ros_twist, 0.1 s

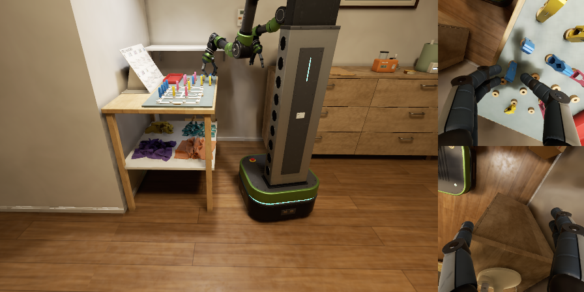R 618 1 867, 2 -6 -100, 94 35 0, 126, tips 0 -75 146, 12 74 147, -12 74 147. L 479 401 829, 2 -11 -99, -21 97 -11, 32, tips 0 25 145, 12 -24 146, -12 -24 147. Base. Camera -1268 636 1188, 87 -15 -48, -17 -99 0

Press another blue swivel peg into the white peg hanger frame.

right_twist: {linear: {x: 0.000, y: 0.000, z: 0.000}, angular: {x: 0.00, y: 0.00, z: 0.00}}
right_gripper: {position: 0.126}
right_thumb: {thumb_x: 0.000, thumb_y: 0.000, thumb_z: 0.000}
right_index: {index_x: 0.000, index_y: 0.000, index_z: 0.000}
right_middle: {middle_x: 0.000, middle_y: 0.000, middle_z: 0.000}
left_twist: {linear: {x: 0.002, y: 0.003, z: -0.007}, angular: {x: 0.00, y: 0.00, z: 0.00}}
left_gripper: {position: 0.031}
left_thumb: {thumb_x: 0.000, thumb_y: 0.000, thumb_z: 0.000}
left_index: {index_x: 0.000, index_y: 0.000, index_z: 0.000}
left_middle: {middle_x: 0.000, middle_y: 0.000, middle_z: 0.000}
cmd_vel: {linear: {x: 0.000, y: 0.000}, angular: {z: 0.00}}
